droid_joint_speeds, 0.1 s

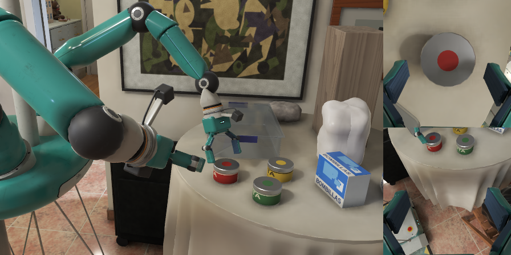R joints 31 27 88 45 71 66, 537 -301 260, 35 79 -51, 89 -44 -7, 96. L joints -5 52 87 -9 24 145, 628 83 68, 29 -29 -91, -71 -71 0, 96. Torso joints 514. Camera 629 -918 573, -10 92 -38, 99 11 2

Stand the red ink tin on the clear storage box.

[0.00, 0.00, 0.00, 0.00, 0.00, 0.00, 0.00, 0.03, 0.27, -0.18, 0.12, -0.09, -0.19, 0.00, 0.000]
